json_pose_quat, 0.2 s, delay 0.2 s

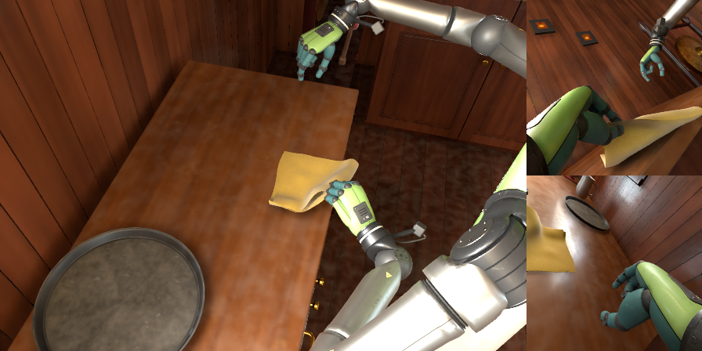R 662 -102 145, 5 25 -97, 22 94 25, 29, tips 15 17 124, 15 78 125, 6 43 75, -10 40 66, -21 39 60. L 407 108 80, 85 -21 -48, -47 12 -88, 0, tips 15 -35 125, 17 -51 125, 6 -45 63, -10 -42 56, -22 -42 51. Camera 66 687 927, 44 -45 -78, -72 -70 0
{"right": {"position": [0.662, -0.102, 0.145], "rotation": [0.011, 0.113, 0.985, 0.128], "gripper": 0.029, "thumb": [0.015, 0.017, 0.124], "index": [0.015, 0.078, 0.125], "middle": [0.006, 0.043, 0.075], "ring": [-0.010, 0.040, 0.066], "little": [-0.021, 0.039, 0.060]}, "left": {"position": [0.407, 0.108, 0.080], "rotation": [0.314, -0.528, 0.681, -0.399], "gripper": 0.000, "thumb": [0.015, -0.035, 0.125], "index": [0.017, -0.051, 0.125], "middle": [0.006, -0.045, 0.063], "ring": [-0.010, -0.042, 0.056], "little": [-0.022, -0.042, 0.051]}}

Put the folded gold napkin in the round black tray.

{"right": {"thumb": [0.015, 0.016, 0.125], "index": [0.016, 0.079, 0.125], "middle": [0.006, 0.043, 0.074], "ring": [-0.010, 0.041, 0.066]}, "left": {"position": [0.455, 0.108, 0.133], "rotation": [0.302, -0.539, 0.687, -0.382], "thumb": [0.017, -0.059, 0.116], "index": [0.021, -0.028, 0.115], "middle": [0.006, -0.044, 0.063], "ring": [-0.010, -0.044, 0.055], "little": [-0.021, -0.041, 0.052]}}
